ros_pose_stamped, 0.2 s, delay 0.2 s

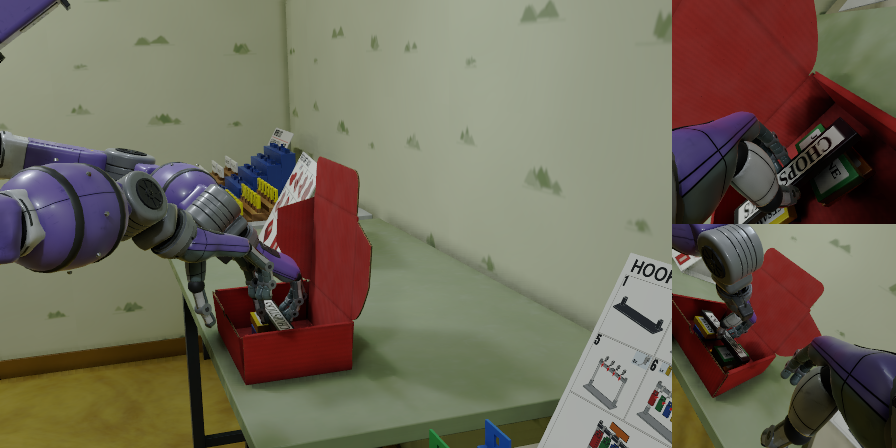R 478 -232 968, 24 10 -97, 87 41 26, 65, tips 15 6 125, 21 87 126, 4 87 125, -12 87 122. L 591 -10 867, 0 22 -98, -100 1 0, 24, tips 15 -26 124, 21 -65 125, 4 -65 126, -12 -63 122. Base. Camera 301 -1289 1305, 29 93 -21, 95 -30 -3
right_pose: {position: {x: 0.4779, y: -0.2316, z: 0.9682}, orientation: {x: 0.532, y: 0.837, z: 0.108, w: 0.072}}
right_gripper: {position: 0.0653}
right_thumb: {thumb_x: 0.0153, thumb_y: 0.0065, thumb_z: 0.1246}
right_index: {index_x: 0.0210, index_y: 0.0871, index_z: 0.1256}
right_middle: {middle_x: 0.0037, middle_y: 0.0866, middle_z: 0.1251}
right_ring: {ring_x: -0.0121, ring_y: 0.0872, ring_z: 0.1219}
left_pose: {position: {x: 0.5912, y: -0.0101, z: 0.8666}, orientation: {x: -0.700, y: 0.706, z: 0.078, w: 0.076}}
left_gripper: {position: 0.0243}
left_thumb: {thumb_x: 0.0154, thumb_y: -0.0258, thumb_z: 0.1244}
left_index: {index_x: 0.0212, index_y: -0.0648, index_z: 0.1254}
left_middle: {middle_x: 0.0042, middle_y: -0.0654, middle_z: 0.1259}
left_ring: {ring_x: -0.0124, ring_y: -0.0628, ring_z: 0.1216}
base: {forward: 0.0000, left: 0.0000, turn_left: 0.000}

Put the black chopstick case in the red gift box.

right_pose: {position: {x: 0.4778, y: -0.2316, z: 0.9681}, orientation: {x: 0.532, y: 0.837, z: 0.108, w: 0.072}}
right_gripper: {position: 0.0656}
right_thumb: {thumb_x: 0.0153, thumb_y: 0.0068, thumb_z: 0.1247}
right_index: {index_x: 0.0210, index_y: 0.0873, index_z: 0.1256}
right_middle: {middle_x: 0.0037, middle_y: 0.0868, middle_z: 0.1252}
right_ring: {ring_x: -0.0121, ring_y: 0.0874, ring_z: 0.1219}
left_pose: {position: {x: 0.5909, y: -0.0100, z: 0.8625}, orientation: {x: -0.699, y: 0.706, z: 0.077, w: 0.077}}
left_gripper: {position: 0.0091}
left_thumb: {thumb_x: 0.0163, thumb_y: -0.0508, thumb_z: 0.1164}
left_index: {index_x: 0.0204, index_y: -0.0503, index_z: 0.1203}
left_middle: {middle_x: 0.0047, middle_y: -0.0539, middle_z: 0.1211}
left_ring: {ring_x: -0.0121, ring_y: -0.0627, ring_z: 0.1215}
base: {forward: 0.0000, left: 0.0001, turn_left: 0.000}
